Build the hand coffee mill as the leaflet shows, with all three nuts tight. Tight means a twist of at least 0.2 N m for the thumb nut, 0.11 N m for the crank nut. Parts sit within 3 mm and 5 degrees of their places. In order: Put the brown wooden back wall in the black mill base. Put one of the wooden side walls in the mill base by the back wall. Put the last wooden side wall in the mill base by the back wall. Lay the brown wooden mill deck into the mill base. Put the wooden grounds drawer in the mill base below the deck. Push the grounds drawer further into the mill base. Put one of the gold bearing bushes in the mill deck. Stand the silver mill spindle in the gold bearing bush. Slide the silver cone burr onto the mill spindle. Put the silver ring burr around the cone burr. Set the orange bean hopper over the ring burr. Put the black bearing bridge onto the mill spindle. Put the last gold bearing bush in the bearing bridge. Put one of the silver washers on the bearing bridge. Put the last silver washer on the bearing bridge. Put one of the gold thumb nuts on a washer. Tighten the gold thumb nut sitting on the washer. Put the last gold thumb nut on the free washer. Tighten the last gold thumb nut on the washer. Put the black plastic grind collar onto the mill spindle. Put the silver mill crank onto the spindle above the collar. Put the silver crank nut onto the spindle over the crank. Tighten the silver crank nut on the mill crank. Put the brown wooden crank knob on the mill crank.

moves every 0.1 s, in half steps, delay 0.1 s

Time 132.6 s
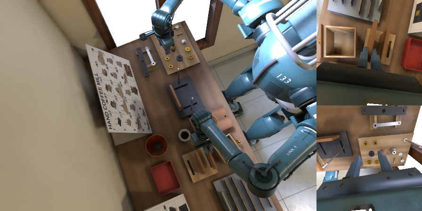C572 R483767404500600502451499587044e522727467 L529786286518587454407500463009e560712255

L515442531500506500500e500440521
L513450548499514498500e492452530
L509464568500524500500e477466545
L506476584500530500500e471460563
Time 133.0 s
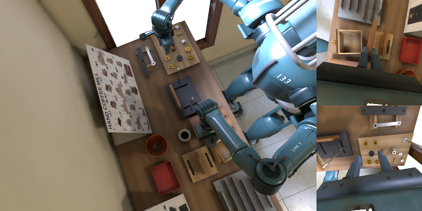C572 R483766404500600501451499587044e521727466 L532773293516587453405500468009e560701259

L511476593500534500500e470458572
L516476592502534499500e474472568
L511480593502534499500
L503486595500532500500
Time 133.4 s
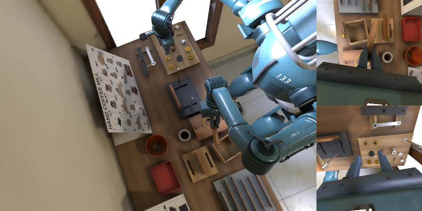C572 R483767404500600502451499587044e522727467 L534768312504587450400500492009e554694273

L491496597500530500500
L481506596500530500500
L478510595500530500500
L477510596502530499500
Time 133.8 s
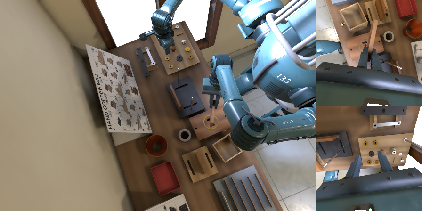C572 R483767404500600502451498587044e522727467 L533767333492587450401500516009e548694291

L476510595502530499500
L474510588501528502500
L481508564501522502500
L488506539501514502500
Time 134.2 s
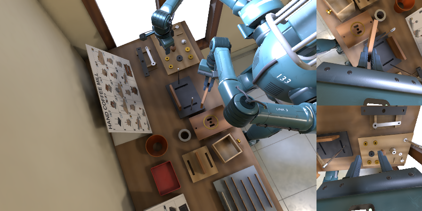C572 R483767404500600502451498587044e522727466 L528769354482587453407501537009e545698309

L492504526501512502500e498512517
L492504526500512500500e492530509
L493506527500514500500e478588499
L491506524500512500500e476642495
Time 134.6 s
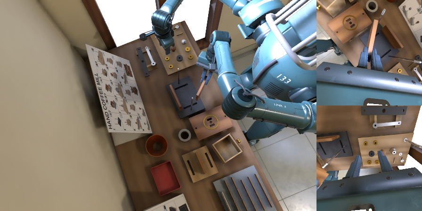C572 R483767404500600502451499587044e522727466 L525770361477587456411500547009e544702314

L484510516500516500500e486626496
Re500504500 L477516513501526502500e499578498
L475520517499532503500e502550499
Re500492500 L474520519498534501500e501524502
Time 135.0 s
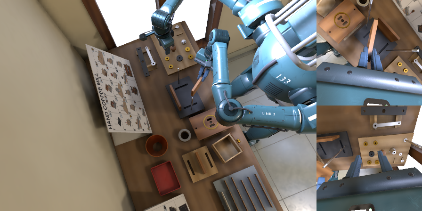C572 R483767404500600501451499587044e521727466 L522772366471587460419500559009e541726313

L476520523500534500500e500506500
L474518524500534500500e500498500
L476518523500534500500e500498496
L476520523501534502500e500500496
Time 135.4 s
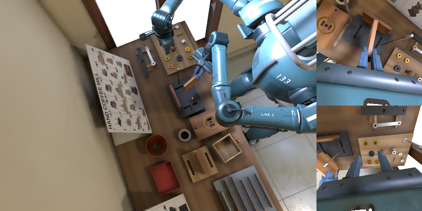C572 R483766404500600502451499587044e522726467 L516777370462587468437501577009e541729313

L475520521501534502500
L476520518500534500500
L480524509500522500500
L483528498
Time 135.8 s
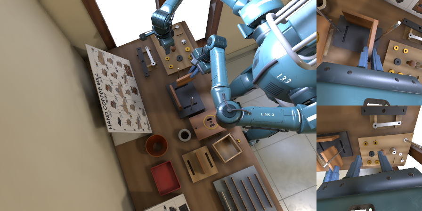C572 R483767404500600502451499587044e522726467 L511781375454587479459500591009e541729312

L485532495
L487530494500500500500
L491522496
L495514499
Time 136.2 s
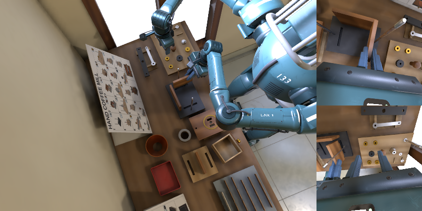C572 R483767404500600502451499587044e522726467 L507788375454587481462500592009e542731311

hold
L500502500
hold
hold
L500500500
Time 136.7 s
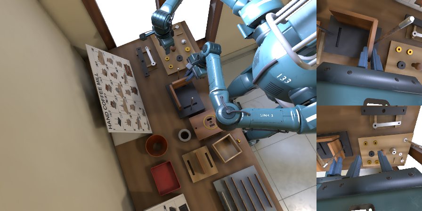C572 R483767404500600502451499587044e522726467 L507790374454587481462500592009e542732311

L499502498
L497502499
L497504499
L497506499
L497508499
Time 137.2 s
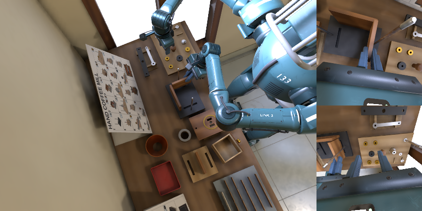C572 R483767404500600502451499587044e522726467 L506791374454587481462500592009e542732311

L497508499
L500510500
L500510500
L500510500
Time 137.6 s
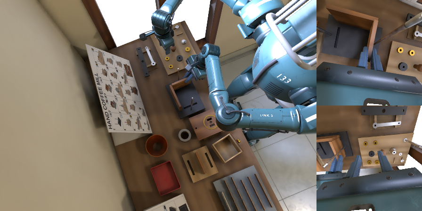C572 R483767404500600502451499587044e522726467 L506793374454587481462500592009e542733311

L502510499502500499500
L500510500
L501510502
L501508502
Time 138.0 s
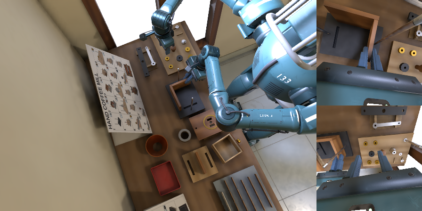C572 R483767404500600502451499587044e522726467 L506794374454587481462500592009e542734311

L501510502
L500500500500500500500
L501500502
hold
hold
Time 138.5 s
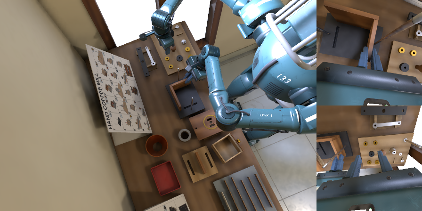C572 R483767404500600502451499587044e522726467 L506794374454586481462500592009e542734311

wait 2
L500500500502500499521
hold
L501500502
hold
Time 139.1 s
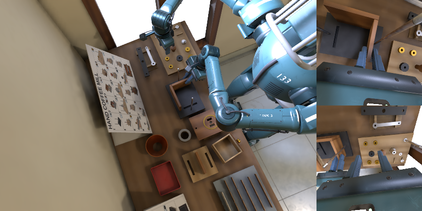C572 R483767404500600502451499587044e522726467 L506794374454587481462500592020e542734311

hold
hold
L502494499
L505486501
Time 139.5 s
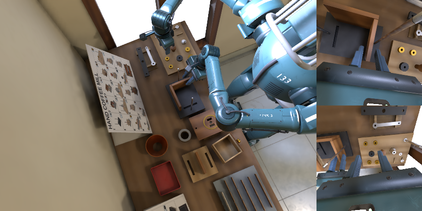C572 R483767404500600502451499587044e522726467 L506794374454587481462500592030e542734311

L508474507
L513464506
L517460497500496500500
L522458483500490500500
